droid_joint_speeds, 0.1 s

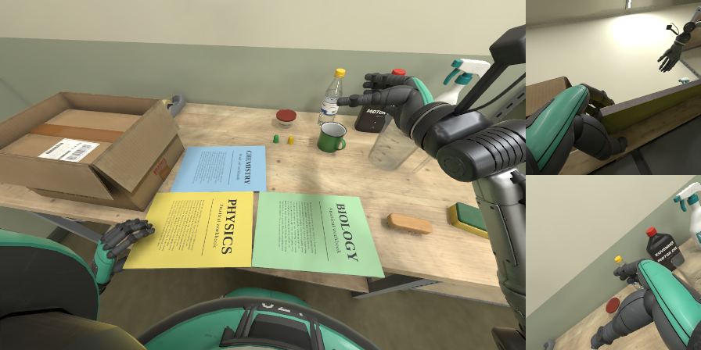R joints 18 36 -11 140 20 -59 106, 494 -116 287, 56 80 -22, 82 -57 4, 96, tips 15 -12 123, 21 106 124, 4 106 125, -13 107 122, -28 104 102. L joints -45 13 31 98 -21 84 55, 223 331 6, 80 -56 -21, -18 12 -98, 39, tips 15 -20 124, 21 -74 125, 4 -74 125, -13 -75 122, -28 -77 109. Torso joints 303. Camera 107 13 454, 63 11 -77, 16 -99 -1

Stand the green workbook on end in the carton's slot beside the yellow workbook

[-0.01, 0.00, 0.00, 0.00, 0.00, 0.00, 0.00, 0.00, 0.040, 0.000, 0.000, 0.000, -0.010, 0.000, 0.000, -0.010, 0.000, 0.000, -0.010, 0.000, 0.000, -0.010, 0.000, 0.00, -0.01, 0.00, 0.01, -0.01, 0.00, 0.00, 0.59, 0.000, 0.000, 0.000, 0.000, 0.000, 0.000, 0.000, 0.000, 0.000, 0.000, 0.000, 0.000, 0.000, 0.000, 0.000, 0.001]
